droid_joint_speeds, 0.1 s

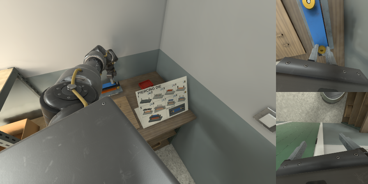R joints 120 43 -113 103 -84 21 147, 512 -341 438, 0 0 -100, 0 100 0, 110. L joints 69 61 -130 30 -42 39 40, 382 789 124, 1 1 -100, 66 75 1, 24. Torso joints 937. Base. Head 52 48. Camera 100 63 802, 42 53 -74, 78 -62 0

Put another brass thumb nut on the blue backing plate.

[0.00, -0.01, 0.00, -0.01, 0.00, 0.00, 0.00, 0.00, -0.01, -0.12, -0.39, -0.16, 0.27, 0.35, -1.74, 0.86, 0.001, 0.000, 0.000, 0.00, 0.00, 0.00]
